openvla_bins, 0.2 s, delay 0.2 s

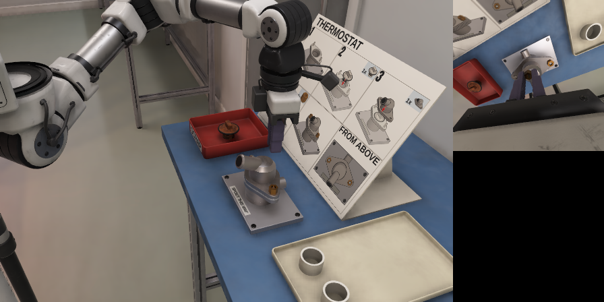R 90 -16 758, 0 81 58, 12 58 -81, 14. Camera 568, 0 -81 -58

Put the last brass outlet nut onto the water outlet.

117 125 141 128 115 120 0
